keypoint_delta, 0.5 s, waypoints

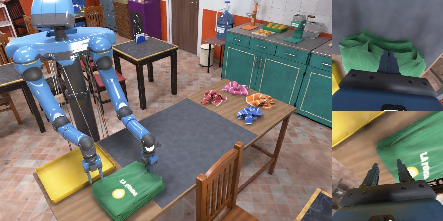R -416 1051 924, 7 99 -15, 90 0 43, 50. L -134 1110 1030, -4 100 -3, 68 0 -73, 4. Base. Camera 1981, -2 56 83, 100 3 0

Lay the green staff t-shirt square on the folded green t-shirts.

R500500500 L503501505504499496498499503 B500500500
